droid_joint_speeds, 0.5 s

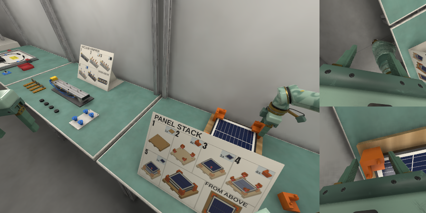R joints 76 74 -100 58 -102 78 99, 391 -640 91, -1 0 -100, -67 74 1, 76. L joints 114 57 -105 101 137 -111 78, 457 315 315, 0 0 -100, -1 -100 0, 77. Torso joints 432. Base. Camera 119 -22 617, 72 -20 -66, -26 -96 0

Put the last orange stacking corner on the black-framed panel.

[0.19, 0.57, 0.04, 0.88, -0.34, 0.19, 0.13, 0.31, 0.00, 0.00, 0.00, 0.00, 0.00, 0.00, 0.00, 0.30, 0.000, 0.000, 0.000, 0.000]
